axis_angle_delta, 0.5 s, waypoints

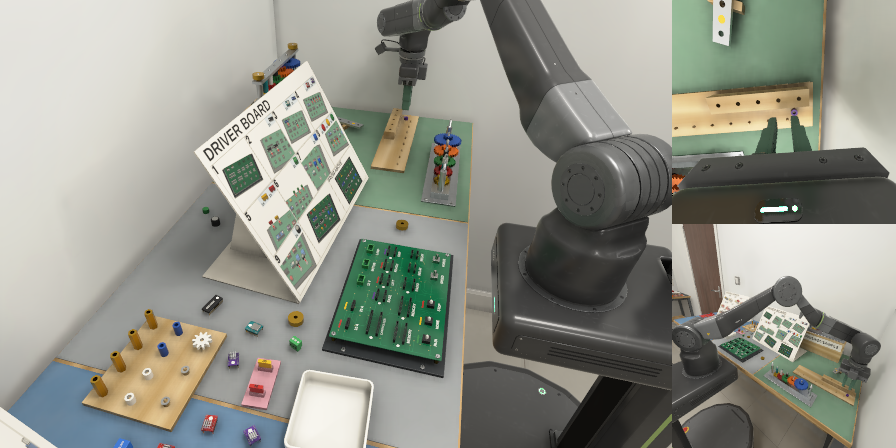R 415 -613 865, 0 0 -100, 0 -100 0, 19. Camera 305 602 1372, 20 -76 -62, -97 -26 1

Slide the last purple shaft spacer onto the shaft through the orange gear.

position: 0.0 -1.5 -3.3; rotation: -1.00 0.00 0.04 7.9
